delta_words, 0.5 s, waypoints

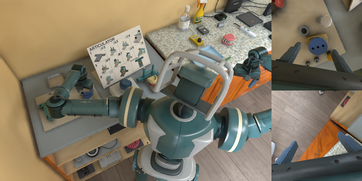R 556 831 673, 0 100 0, -97 0 25, 110. L -316 1035 762, -1 100 0, 96 1 -27, 84. Base. Camera 1119, 0 80 60, 100 -1 0

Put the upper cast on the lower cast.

R right 0 L right 5 down 27 near 3 tipaway 0 close 13 B500500500
